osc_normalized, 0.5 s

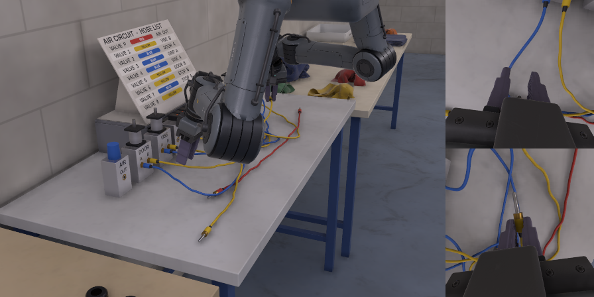R 310 -492 123, 16 -32 -93, -85 -52 4, 13. L 349 72 113, 34 0 -94, 0 -100 0, 30. Base. Camera -253 1106 625, 40 -83 -38, -91 -42 -3

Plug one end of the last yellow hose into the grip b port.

[0.288, -0.199, -0.011, -0.008, 0.014, 0.591, 1.00, 0.000, 0.000, 0.000, 0.000, 0.000, 0.000, 0.37, 0.000, 0.000, 0.000]
